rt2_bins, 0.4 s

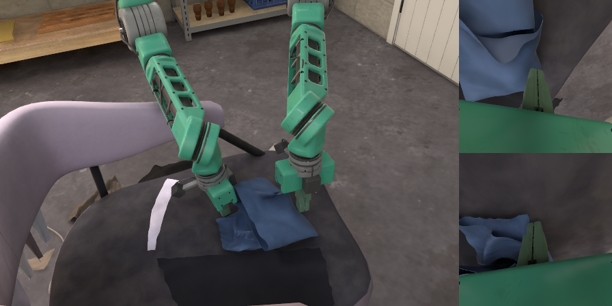R 455 -31 458, -6 15 -99, -92 -39 0, 0. L 498 139 496, 5 1 -100, -20 98 0, 0. Base. Camera 1064 -16 1171, -76 1 -65, 6 100 -7

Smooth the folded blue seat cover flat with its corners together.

0 128 128 128 128 128 128 254 110 125 133 128 128 126 253 128 128 128
